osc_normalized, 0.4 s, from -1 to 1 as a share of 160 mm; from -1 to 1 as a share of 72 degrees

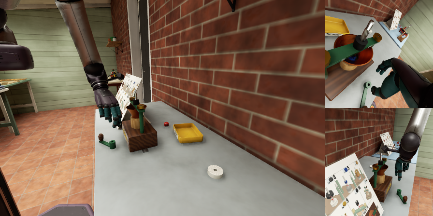R 334 -258 117, -2 3 -100, -7 -100 -3, 44, tips 15 17 124, 24 76 125, 6 77 125, -10 41 66, -22 40 59. Base. Camera 93 -791 348, 67 68 -31, 71 -71 -2

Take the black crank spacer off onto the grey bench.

[0.224, -0.047, 0.513, -0.011, 0.001, -0.302, 0.08, 0.000, 0.000, 0.000, 0.000, 0.000, 0.000, 0.000, 0.000, 0.000, 0.000, 0.000, 0.000, 0.000, 0.000, 0.000, 0.000, 0.000, 0.000]
